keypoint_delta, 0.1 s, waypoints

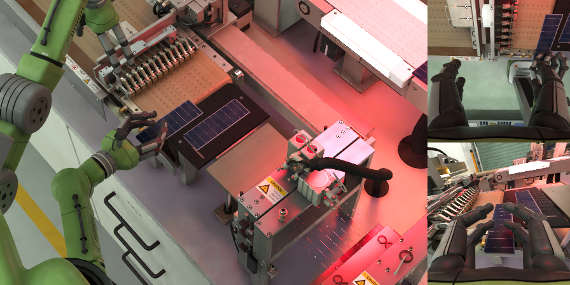R -160 1361 926, 66 15 74, 72 15 -68, 16, tips 18 -16 146, 18 16 146, -18 16 147, -18 -16 147. L -271 1235 1056, 0 100 0, 65 0 -76, 126, tips 18 74 147, 18 -74 147, -18 -74 147, -18 74 147. Camera 1592, -2 84 54, 100 2 0

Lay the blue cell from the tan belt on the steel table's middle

R476503479506484499502511495t500501500i500499500m500501500r500500500 L500500499500499501500499501
